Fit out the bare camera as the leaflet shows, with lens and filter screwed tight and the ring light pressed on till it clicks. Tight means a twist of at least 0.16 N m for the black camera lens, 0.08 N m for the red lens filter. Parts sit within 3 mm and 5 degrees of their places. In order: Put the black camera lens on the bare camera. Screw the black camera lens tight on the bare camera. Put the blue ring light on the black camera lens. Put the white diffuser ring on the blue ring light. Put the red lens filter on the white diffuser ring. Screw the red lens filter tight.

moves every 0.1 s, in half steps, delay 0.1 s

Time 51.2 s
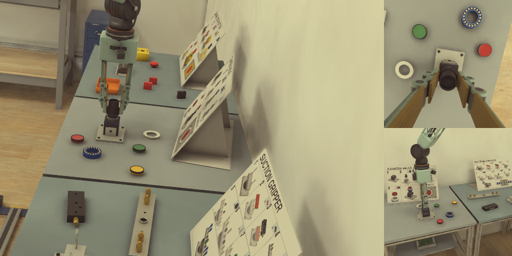C524 R460686701500600500401500510042e413518632

R500500502500580500500
R500500502500580500500
R500500502500578500500
R500500502500576500500
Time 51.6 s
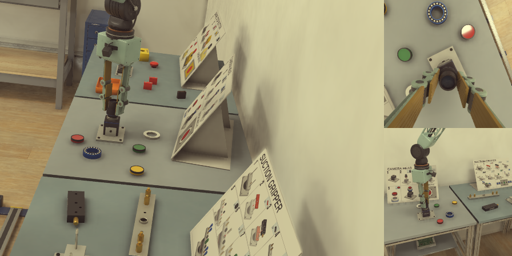C524 R460686701500600500428500570042e413518632

R500500502500566500500
R500500500500554500500
R498500500504536504500
hold
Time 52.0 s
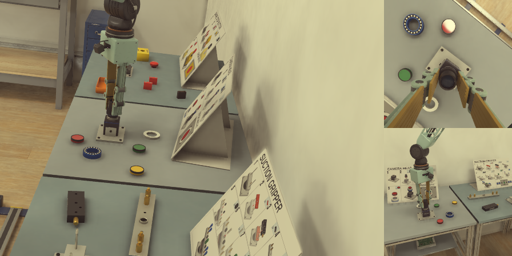C524 R460686701500600500453500588042e413518632

hold
R500500500500502500540
hold
hold
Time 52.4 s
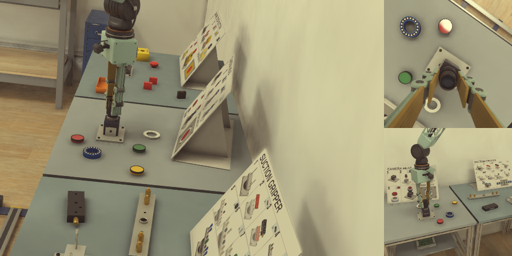C524 R460686701500600500455500589047e412518632

hold
hold
hold
hold
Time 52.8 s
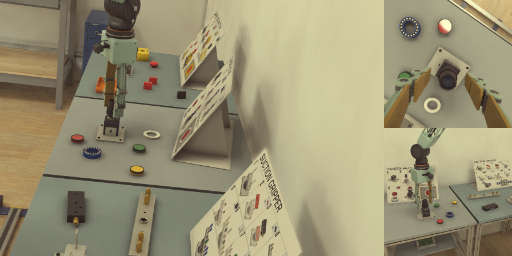C524 R460686701500600500455500589082e412518632

R500484500500482500500
R498464498500456500500
R496462486500440500500
R492478472500434500500
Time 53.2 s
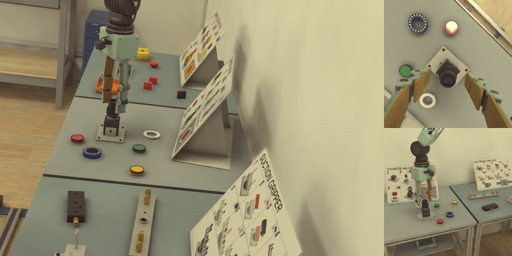C524 R459680699500600500428500569082e411515629

R491494462498432498500
R491504462496432494500
R492508466496432490500
R492512468494434490500
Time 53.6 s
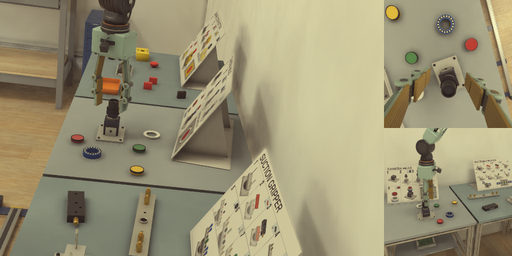C524 R458681692504600500405504530082e408510625

R490510468492436488500
R492512470492436488500
R492510468490436486500
R494510468488436486500
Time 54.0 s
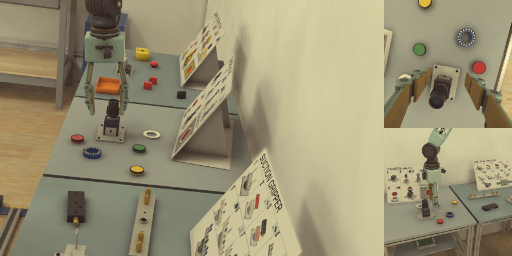C524 R456684684515599500404514475082e404507624

R492510472486438486500
R492510470484440486500
R492510470482440486500
R492510470482440484500
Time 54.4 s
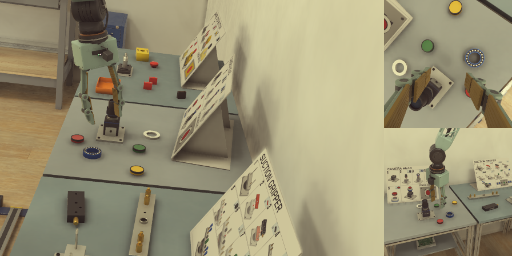C524 R454686678525597498428518433082e400505624

R492512468480442484500
R490512468478442484500
R493512464476442484500
R491512462474444484500
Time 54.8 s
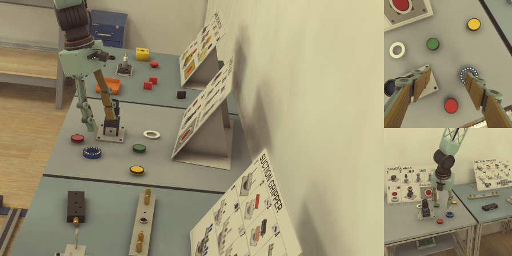C524 R453688671536593498461513409082e396505625

R491518460476452484500
R491524456478464482500
R491530460484476484500
R490536472492490488500
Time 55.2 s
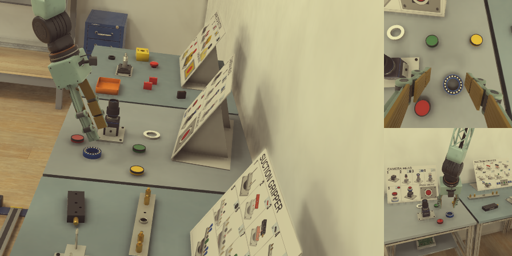C524 R450694662548588497492501400082e393507630

R496532484
R500516492
R500502498498500498500
hold
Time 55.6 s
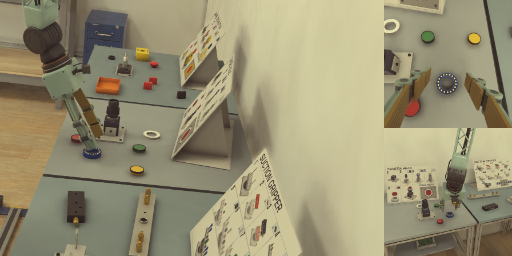C524 R450697660550586496492500400082e393511634

hold
R500520498
R500540500
R500544502
